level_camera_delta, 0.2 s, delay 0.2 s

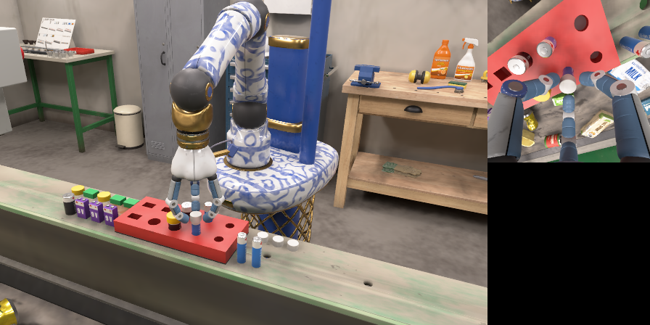R -88 411 675, 0 100 1, 13 1 -99, 31, tips 0 -22 147, 21 12 147, -21 12 147. Base. Camera 492, 1 40 91, 100 -2 0

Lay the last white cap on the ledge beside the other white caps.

R498505501500500500471t500522491i475486488m525485488
